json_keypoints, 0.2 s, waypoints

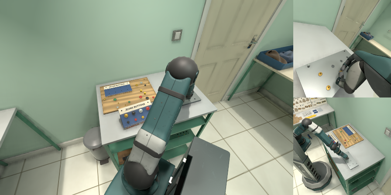R 75 -610 39, 23 -8 -97, -32 -95 0, 0, tips 18 36 106, 18 57 108, 6 44 68. Base. Head -60 46. Camera -20 103 748, 35 -60 -72, -87 -50 0
{"arm": {"points": [47.7, -600.3, 155.3, 78.6, -600.1, 38.9, 72.1, -619.0, 38.8], "thumb": [17.7, 35.6, 106.0], "index": [18.4, 56.7, 108.1], "middle": [6.4, 43.9, 67.7]}, "base": [0.0, 0.0, 0.000], "head": [-1.049, 0.800]}

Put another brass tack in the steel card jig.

{"arm": {"points": [41.0, -601.8, 146.2, 71.5, -602.1, 29.7, 64.9, -621.0, 29.7], "thumb": [17.7, 37.5, 105.0], "index": [18.5, 54.7, 107.1], "middle": [6.4, 43.6, 67.0]}}
